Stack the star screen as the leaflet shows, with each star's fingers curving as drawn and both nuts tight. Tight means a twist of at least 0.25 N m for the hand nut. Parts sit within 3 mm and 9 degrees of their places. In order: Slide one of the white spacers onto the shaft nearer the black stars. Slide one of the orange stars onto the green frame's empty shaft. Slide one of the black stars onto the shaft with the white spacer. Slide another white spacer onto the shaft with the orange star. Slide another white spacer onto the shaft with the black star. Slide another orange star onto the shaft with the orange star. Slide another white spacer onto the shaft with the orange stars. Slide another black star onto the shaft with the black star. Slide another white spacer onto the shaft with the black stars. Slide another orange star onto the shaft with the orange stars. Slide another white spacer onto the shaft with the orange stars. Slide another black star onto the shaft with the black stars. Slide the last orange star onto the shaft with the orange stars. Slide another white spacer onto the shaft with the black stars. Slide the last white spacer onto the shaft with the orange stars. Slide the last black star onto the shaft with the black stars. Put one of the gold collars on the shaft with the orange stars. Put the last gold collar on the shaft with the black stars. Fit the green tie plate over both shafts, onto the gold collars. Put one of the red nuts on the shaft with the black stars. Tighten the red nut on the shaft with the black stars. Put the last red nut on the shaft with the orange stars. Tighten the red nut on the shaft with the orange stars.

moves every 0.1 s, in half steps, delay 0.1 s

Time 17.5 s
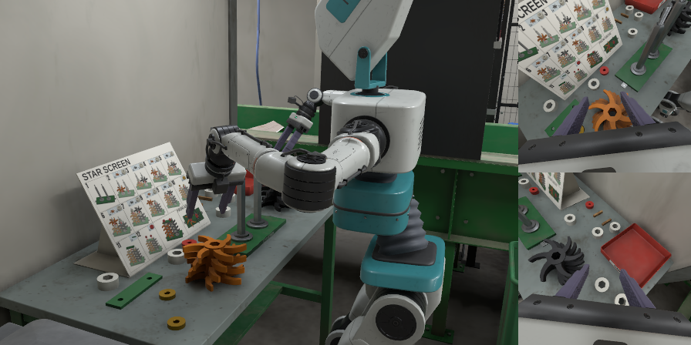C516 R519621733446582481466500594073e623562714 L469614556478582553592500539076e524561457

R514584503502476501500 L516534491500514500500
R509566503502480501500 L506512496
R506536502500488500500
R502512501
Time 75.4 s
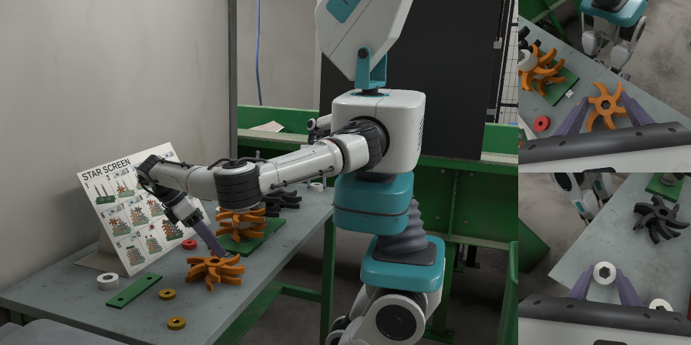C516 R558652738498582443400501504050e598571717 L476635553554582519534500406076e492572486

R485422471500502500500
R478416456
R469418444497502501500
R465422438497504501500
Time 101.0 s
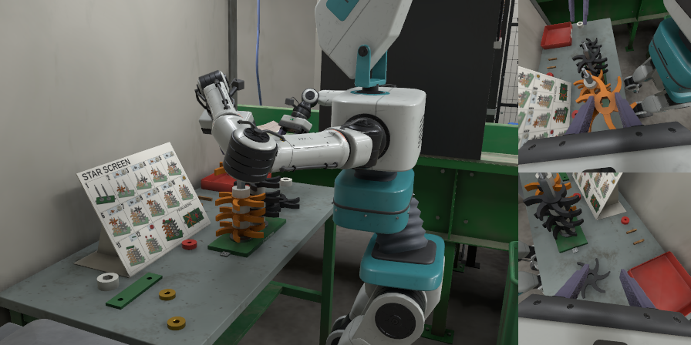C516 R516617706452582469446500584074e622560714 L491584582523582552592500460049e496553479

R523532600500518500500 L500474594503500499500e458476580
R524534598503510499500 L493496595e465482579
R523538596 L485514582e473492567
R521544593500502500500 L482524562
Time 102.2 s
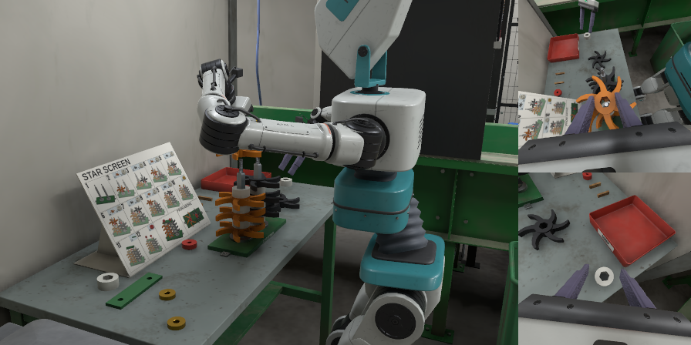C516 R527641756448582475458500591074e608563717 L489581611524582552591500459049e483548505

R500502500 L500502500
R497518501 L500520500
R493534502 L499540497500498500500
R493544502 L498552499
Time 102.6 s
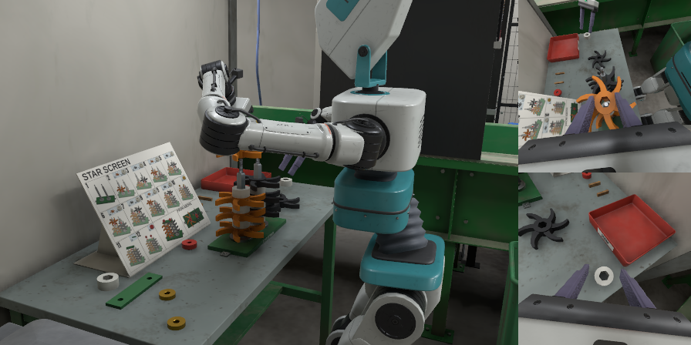C516 R527642756448582476458500591074e607564717 L489583611524582552591500459049e483549505

R499546502502500501500 L500552500
R500534500 L500542500
R500520500 L500528500500500500490
L501526498500500500490
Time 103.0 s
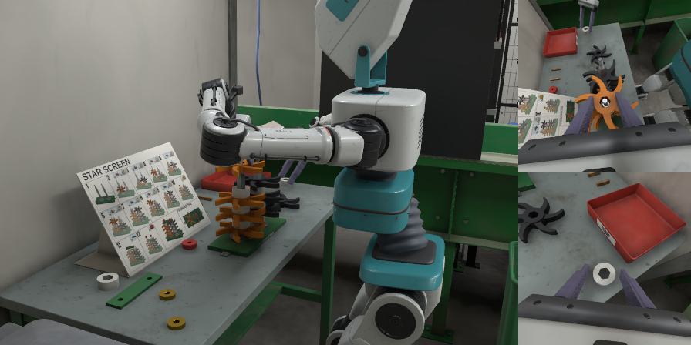C516 R527652756448582476458500591074e603567717 L489594611523582553592500460051e483554503

L501530498500500500490
L498540499500500500490e501508496
L498544499500500500490e501510496
Re495496502 L500532500
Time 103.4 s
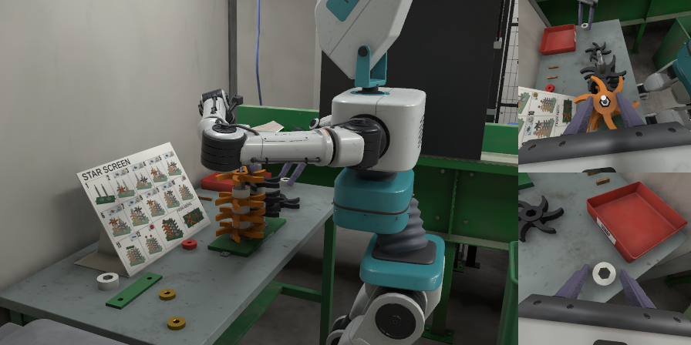C516 R526653756448582476458499591074e603568717 L489601611523582553592500460054e483557502

R500500500 L500520500
hold
hold
hold
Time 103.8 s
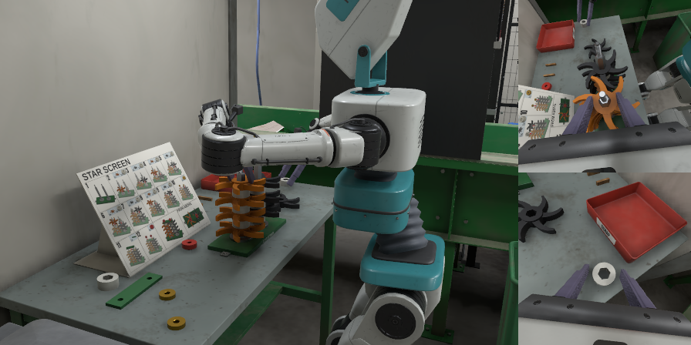C516 R526653756448582476458500591074e603567717 L489606611523582553592500460055e483558501

hold
R500500500500500500460 L500502500500500500519
R500500500500500500460
R500500500500500500460
hold
R500500500500500500460
R500500500500500500460
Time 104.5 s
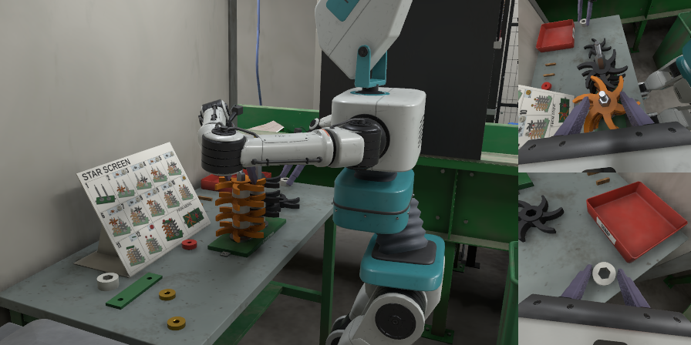C516 R526653756448582476458500591051e603567717 L489606611523582553592500460074e483559501

R501496498500500500490 L499496497
R498470493500498500490 L495484483
R495442483500498500490 L488472464
R491420465500496500500 L472478437
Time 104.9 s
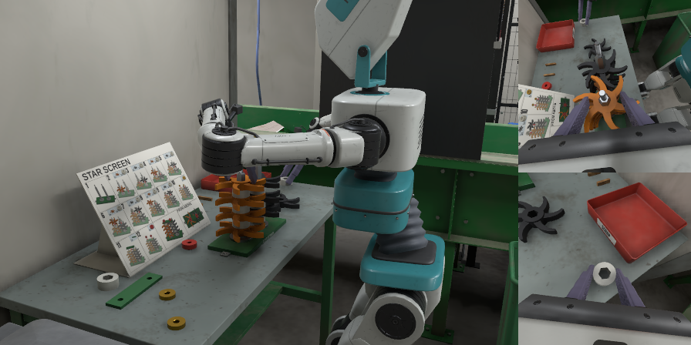C516 R526650756448582476457500590050e604566717 L488605610523582553592500460074e484558500

R488412447500492500500 L455490418
R484416432498490499500 L442502413
R482422425498490499500 L435510417500498500500
R482428421498488499500 L431516422500490500500
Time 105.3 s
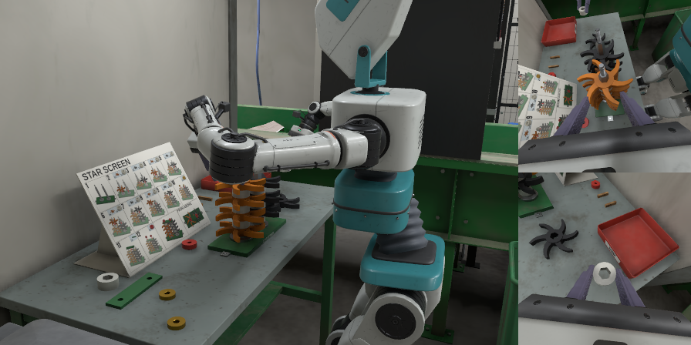C516 R524632745449582474453499588050e615561716 L479602593523582553592500460074e490559488

R481432417497488501500 L430518423499482502500e529502455
R481436412497490501500 L427524425497478501500e526500465
R480440410498490499500 L423526430498476499500e524506470
R478442409498490499500 L423530431500474500500e519508477
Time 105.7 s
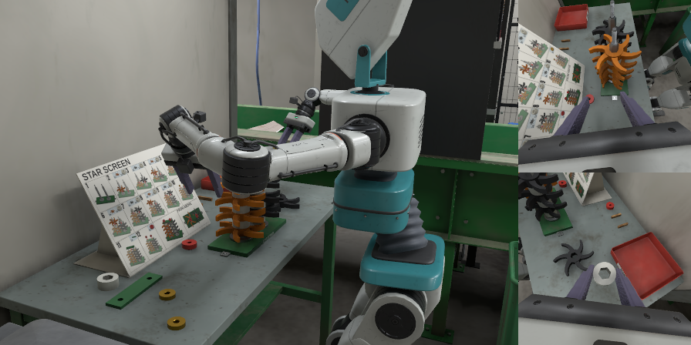C516 R520617727451582470446499584050e620560715 L463606576517582555596500471074e496561479

R476444408500490500500 L420532433499474502500e515506482
R479448405500490500500 L421536437499476502500e510508489
R477452404497488501500 L419540441500476500500e503508497
R475454404497488501500 L418544445498474499500
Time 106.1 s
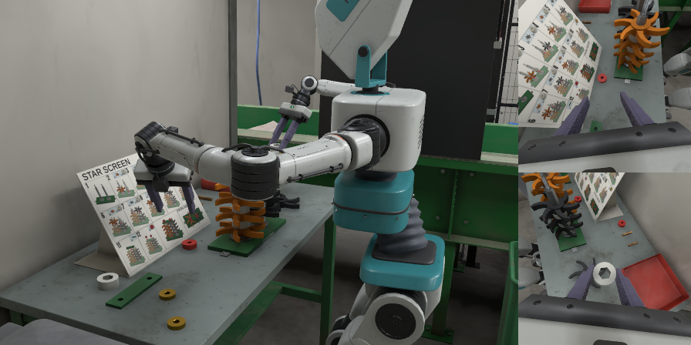C516 R515604706454583467441499581050e619559715 L446613561506582558599500489074e500563475

R476456402498490499500 L417546448497474501500
R479460401498490499500 L417552453499474502500
R477462400498490499500 L416554457499474502500
R477464400499490502500e450472503 L417560464499474502500
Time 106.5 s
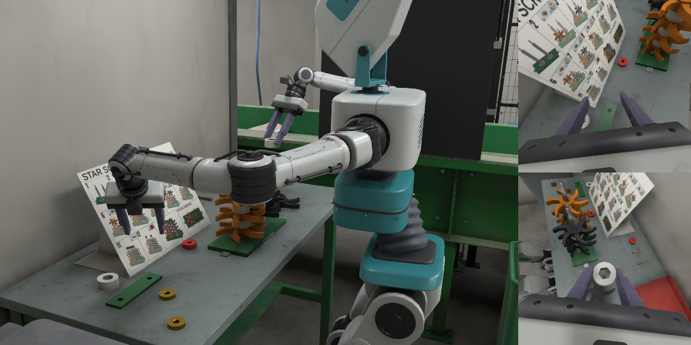C516 R510595684457582463434500576050e612556717 L428624549495582558600499509074e498566477

R477468398499490502500 L421564471499474502500
R476470397497490501500 L433560480499478502500
R474476397498490499500 L447548489499482502500
R476482396498490499500 L469528497
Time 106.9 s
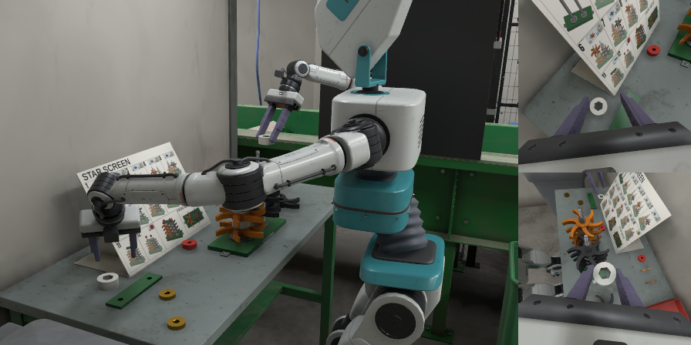C516 R505587661460582460429499571050e599550717 L411637542485582556596499526074e493572485

R477486398499490502500e429466485
R480494410499492502500e436470483
R484498428499494502500e449478483 L500498500
R491500461497496501500
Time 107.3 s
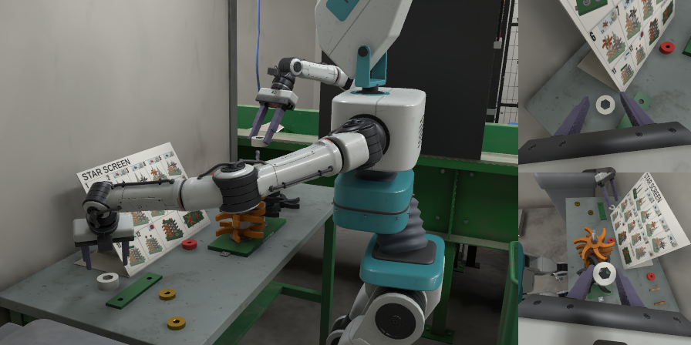C516 R500584639463582457424500565050e583543714 L407641542482582555595500530074e491573488

hold
hold
hold
R500520500 L498526499500494500500e500502500
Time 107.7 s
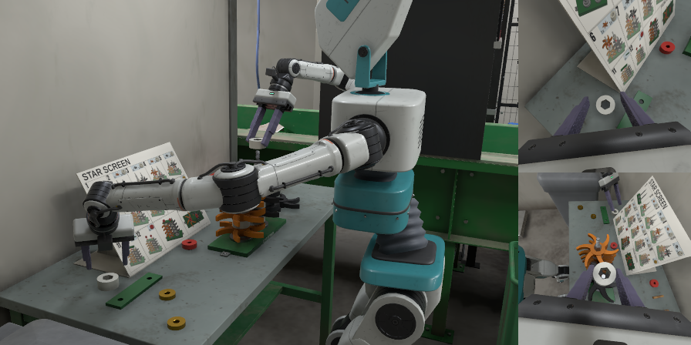C516 R499584634463582456423500564050e579542713 L407641542482582555595500530074e491573488

R499542502 L496548499500490500500
R499554502 L498548499
R502554501 L500534500
R502542501 L500524500
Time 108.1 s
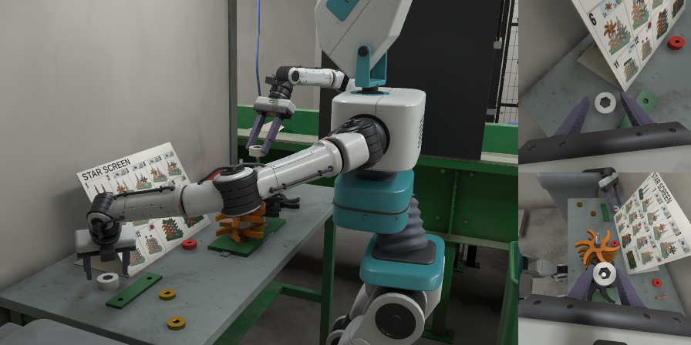C516 R498592634463582456423500564050e579545714 L407649542480582554594500535074e491576488

R500528500 L498516499
R500526500 L500508500
R500530500
R499540502
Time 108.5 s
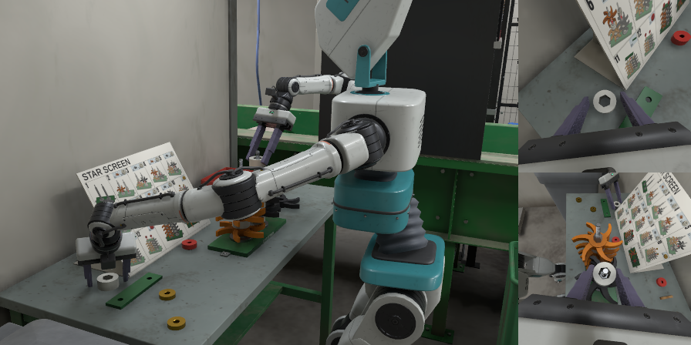C516 R499600634463582456423500564050e579548714 L407652542480582554594500535074e491578489

R500544500e499512502
R500534500e498504499
R500520500
R500508500
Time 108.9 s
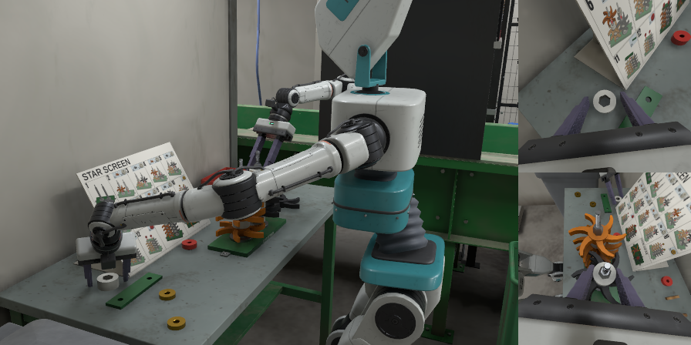C516 R499608635463582456423500564050e579550715 L407652542480582554594500535074e491578489

L500500500
R500504500501500498500
hold
R500504500501500498526 L500500500500500500460
L500500500500500500460
L498502499500500500460
hold
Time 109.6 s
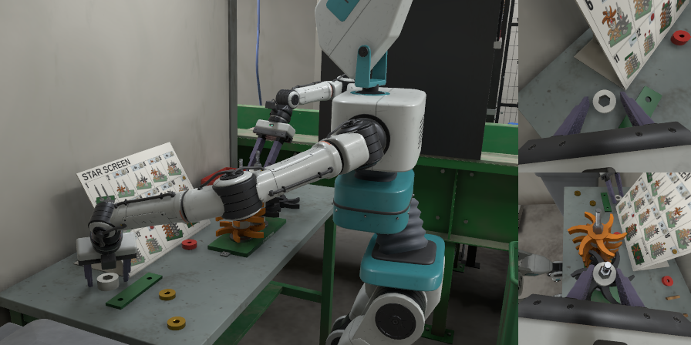C516 R499609635463582456423500564050e579550715 L407652542480582554594500535074e491578489

L499500502500500500460
L500500500498500499490
R501496503 L504496499500500500490
R504480512500498500500 L522480493500502500490
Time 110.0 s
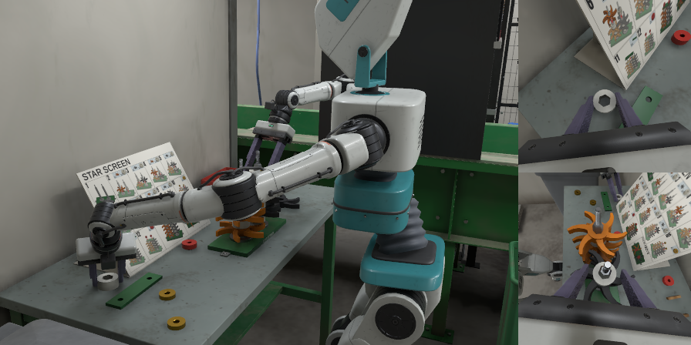C516 R499610634464582456423500564076e579551714 L407652542480582554594500535050e491578490

R511468528500496500500 L545460487500506500500
R523482553500494500500 L566440488500514500500
R530504577500492500500 L578428496501522498500
R532520586500490500500 L582424509501526498500e534464455
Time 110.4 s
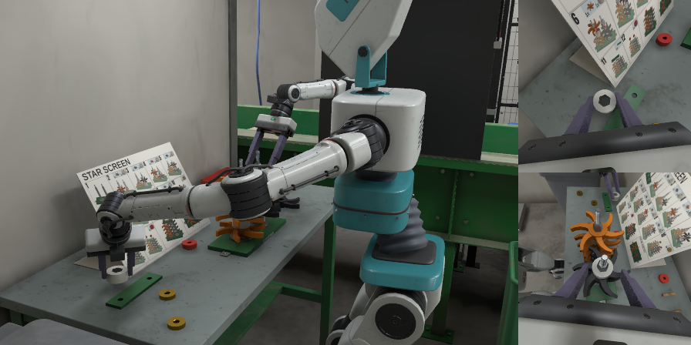C516 R501605641465582455421500562076e585551716 L416645539482582554595501530050e497573479

R532528586500490500500 L580424519501526498500e528466465
R533534584500490500500 L579424529501526498500e522474474
R532538582500490500500 L576426536501526498500e518478481
R531542579501490498500 L575428544501526498500
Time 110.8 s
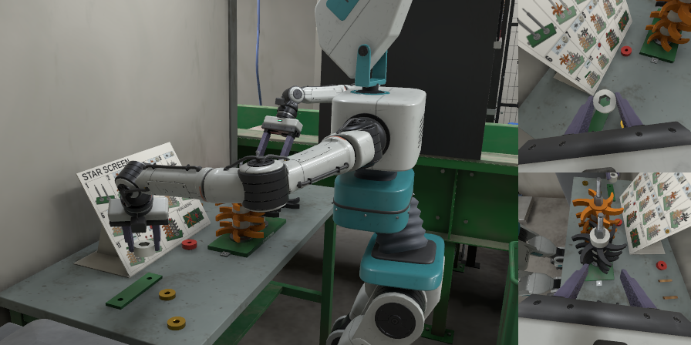C516 R508611660468582452417500556076e601557718 L433628543493582556599501512050e505566470

R530548577501492498500 L573430550503528499500
R528556574502492501500 L569432557501528498500
R525562571502490501500 L567434563501526498500
R524568564500490500500 L567436567501526498500
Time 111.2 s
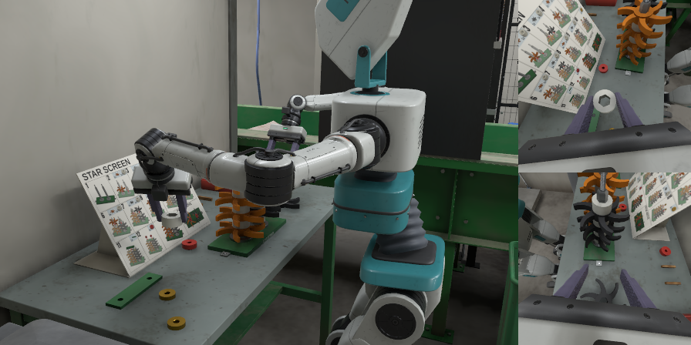C516 R515622678471582450413500550076e609560717 L449612554504582557600501492050e505562469

R521572554503490499500 L565440568501526498500
R517568542503492499500e490504503 L563444572501526498500
R511556528502494501500e489502502 L560446575501526498500
R503532514 L559450579501524498500
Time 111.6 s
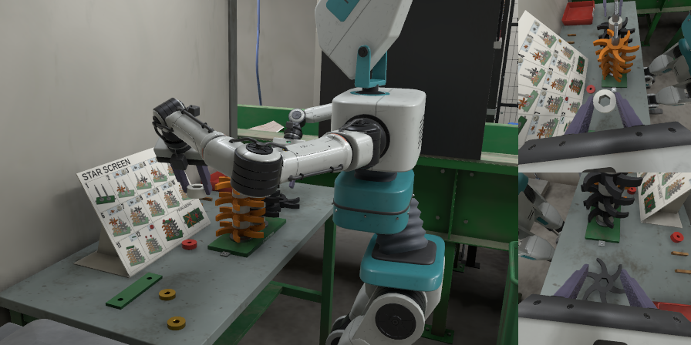C516 R520637690476582448410501543076e608562717 L464599569515582555596500472050e499560475

L558454581503524499500e461476554
R500500500 L555458584502524501500e460476562
L553464588500524500500e457482576
L552472591500524500500e461482584
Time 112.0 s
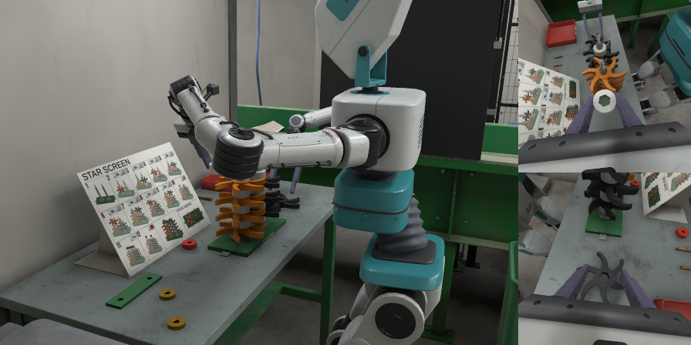C516 R520641691476582448409500542076e607562717 L477589587526582551589500455050e490555488

L547478592503524499500e466482588
L541486581503520499500
L530496564502516501500
L515502535
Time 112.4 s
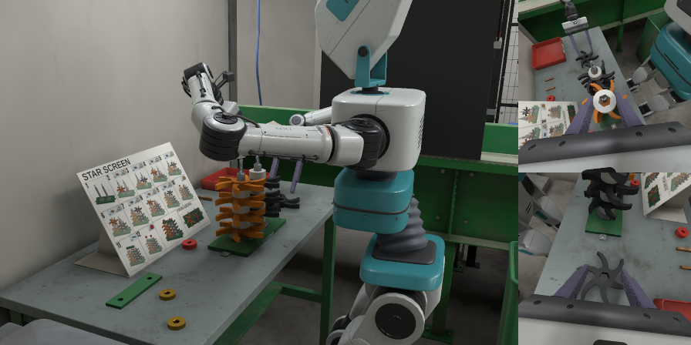C516 R520641692476582448409500542076e608562717 L487584606535582545580499439050e482551507

L505500510
hold
hold
R497512503 L500522500500502500500
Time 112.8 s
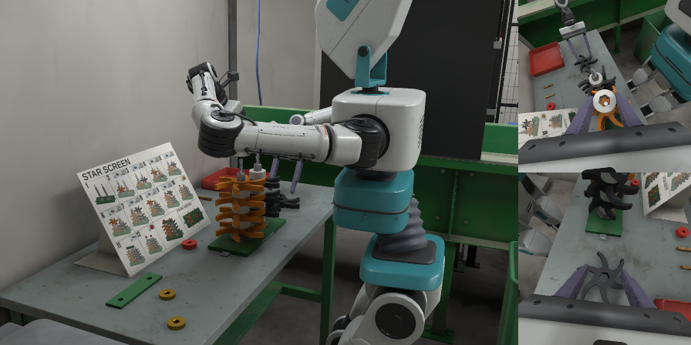C516 R520641691476582448409500542076e608562717 L489584611536582545578500437050e481551511

R492526504 L500544500
R495534502 L498556499
R499536502 L498554499
R500526500500500500500 L500542500e501516492
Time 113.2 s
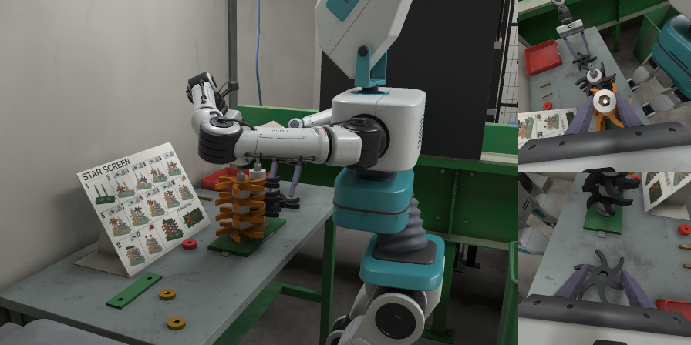C516 R519646692476582448409500542076e605564718 L489592611537582544577500436050e481556510

R500516500 L500530500e501504496
R500508500500500500500e500502500 L500526500
R502502501 L500526500
L500522500
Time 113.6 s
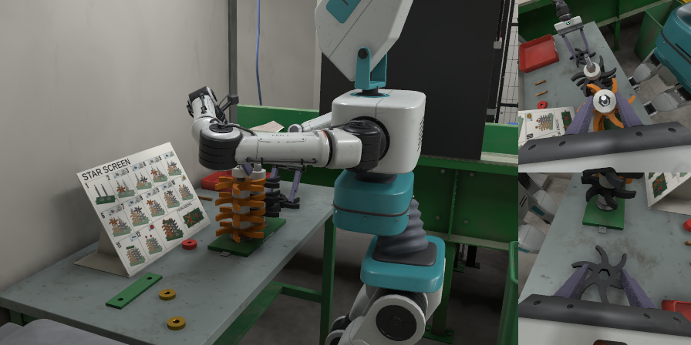C516 R520650692476582448409500542076e604565718 L489600611537582544577500436050e481558509

L500518500
hold
hold
hold
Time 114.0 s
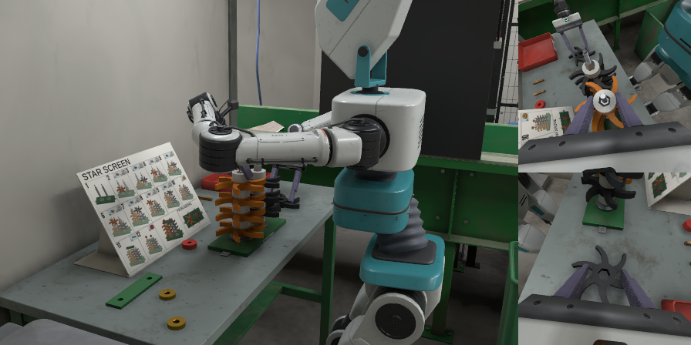C516 R519650692476582448409500542076e604564718 L489603611537582544577500436050e481559509

R500500500500500500460 L500502500500500500514
R500500500500500500460
R500500500500500500460
hold
hold
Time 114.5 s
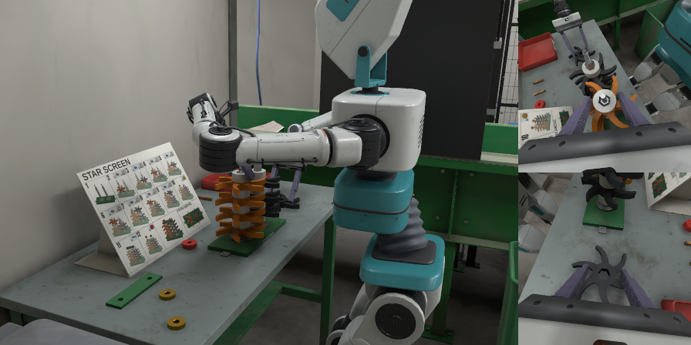C516 R519650692476582448409500542076e604564718 L489603611537582544577500436064e481559509

hold
R500500500500500500460
R500500500500500500490
R497496501500500500490 L499496497
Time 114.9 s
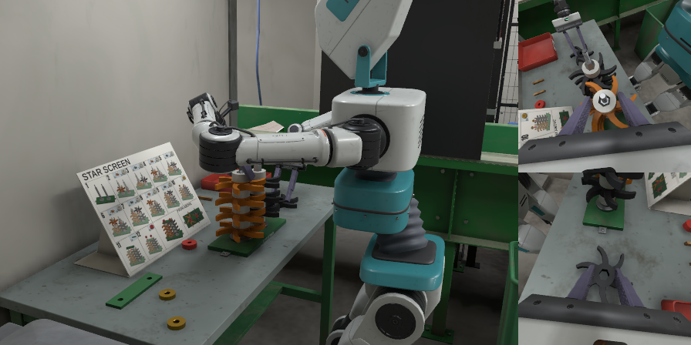C516 R520650692476582448409500542049e604564718 L489603611537582544577500436064e481559509

R494472500500500500490 L495482485
R488442498500500500490 L491470467497498501500
R483416489500500500490 L483480434
R476404483500500500490 L475498410497500501500
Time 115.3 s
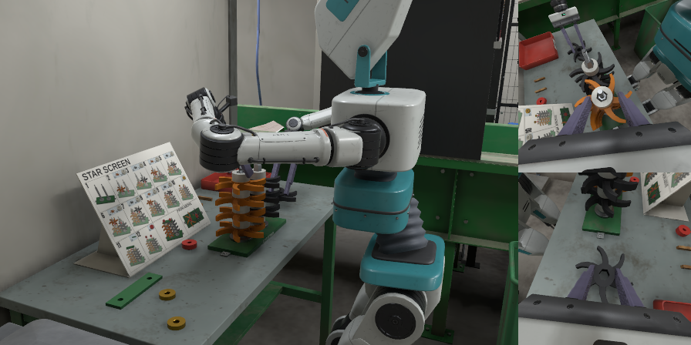C516 R518641692476582448409500542049e605563718 L488599606536583544577500437064e482558506

R473402475500498500490 L473510399497500503500
R470404470500498500490 L472514401497498503500
R470406466500500500490 L472518401495498502500
R469408461e470476500 L472520401e538504437
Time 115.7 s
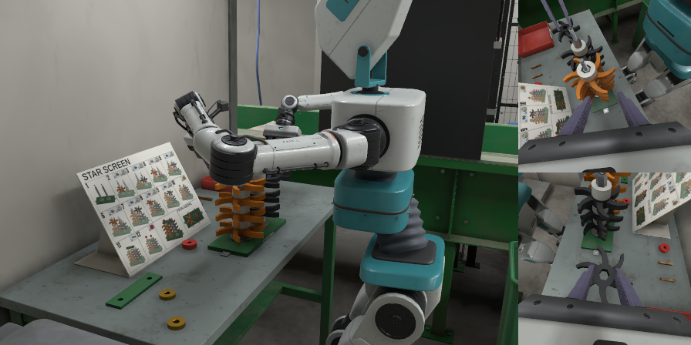C516 R512620686476582449409500542049e603560718 L481601584533584543578501438064e489560490

R469410457e468470499 L474522401496500501500e540500442
R470410453e465472498 L474526401495498502500
R470414447e459472496 L474528403495498502500
R470418442497498501500e458466493 L474528403495498502500
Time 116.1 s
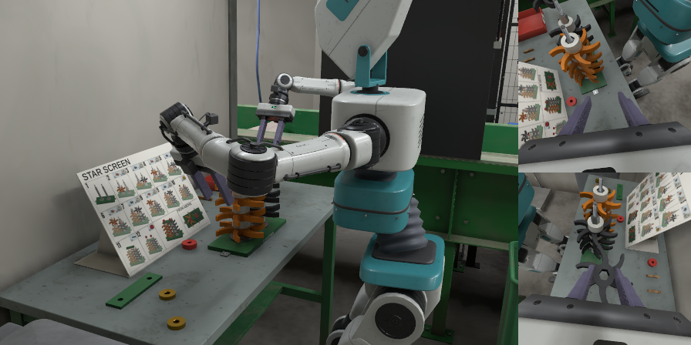C516 R505600676477583449409500542049e596554718 L476607561532586541579500439064e498561476

R472422437e457464491 L474530403
R474428431 L474534403497500503500
R477436422500500500490 L473536405494500504500
R481448412500500500490 L474538408495498502500
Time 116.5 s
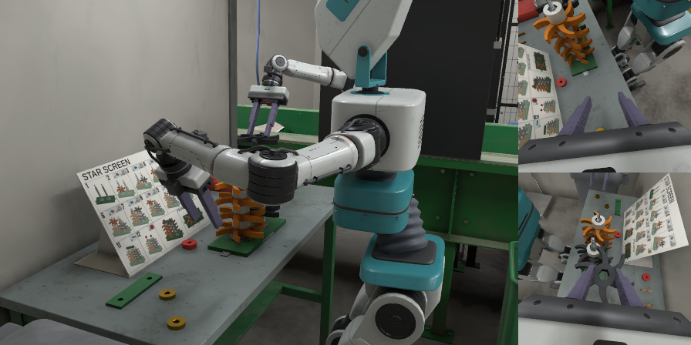C516 R499583661477582448409500541050e586546715 L470614540530587539579500439064e507562467

R490472405499500502490 L474542408495498502500
R499494404497500501490e469480486 L474546408495498502500
R509514418 L475550410497498503500
R512524438 L476554415496498505500
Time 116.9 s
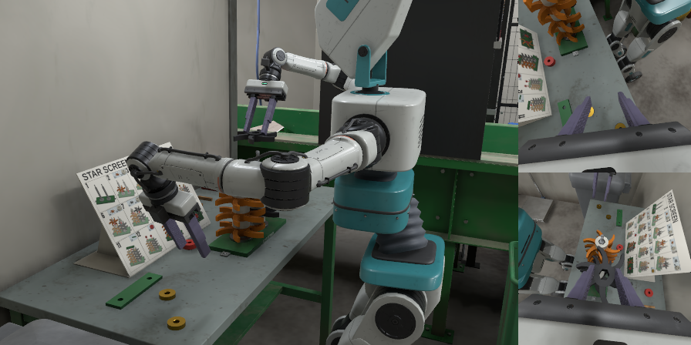C516 R497578640477582448409500541049e577541712 L464623519528588537580500440064e513563463

R509520469 L478560420494498504500
R503506492 L480566427
L483564441497498503500
L490554458497498503500
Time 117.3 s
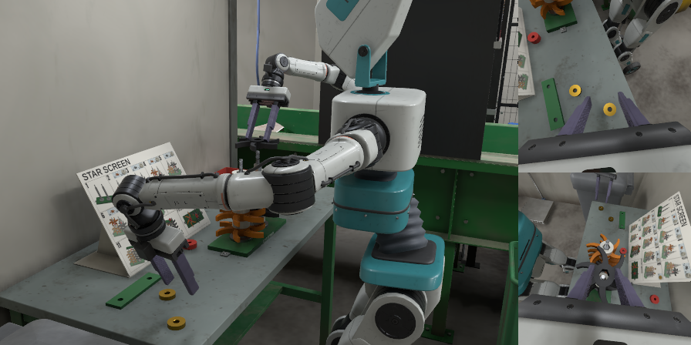C516 R499581634476582447409500541049e576541712 L459637502526590536581500441064e515564462

R502500501 L495530479
L498510495497500501500
hold
hold
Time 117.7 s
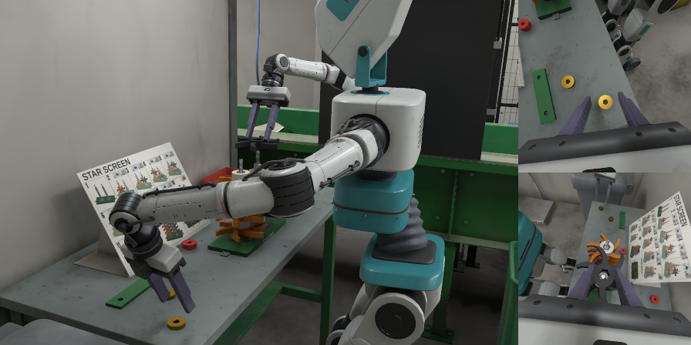C516 R499582634477582447409500541049e576541712 L458643498525591535581500442064e514566463

R500518500 L498522499
R500540500 L498544499
R498552499 L499544502
R500552500e501514503 L499532502
